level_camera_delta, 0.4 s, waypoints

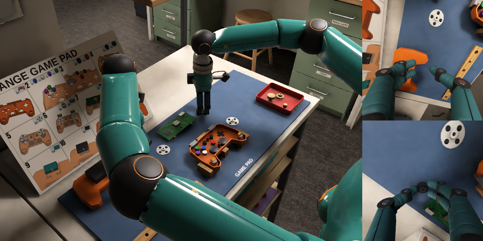R 62 689 850, 0 100 0, 12 0 -99, 19, tips 0 -19 146, 12 18 147, -12 17 147. L -131 616 593, 0 100 0, 91 0 -42, 27, tips 0 23 146, 12 -21 147, -12 -22 147. Base. Camera 720, 0 66 75, 100 0 0

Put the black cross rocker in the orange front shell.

R500501500500500500481t500505499i500495499m500496499 Lt500500500i500500500m500500500 B500500500
